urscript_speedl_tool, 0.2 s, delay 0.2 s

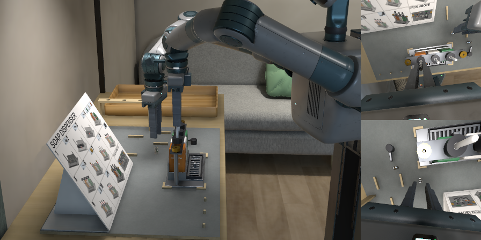R -94 727 1728, 0 100 0, -33 0 -95, 28. L -15 607 1535, 0 100 0, 7 0 100, 13. Base. Camera 1661, 0 37 93, 100 1 0

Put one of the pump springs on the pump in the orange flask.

speedl(in_tool([0.000, 0.000, 0.000, 0.00, 0.00, 0.00]), a=5) # right
rq_move(199) # right
speedl(in_tool([0.002, -0.001, 0.002, 0.00, 0.00, 0.00]), a=5) # left
rq_move(238) # left
set_base([0.000, 0.000, 0.00])
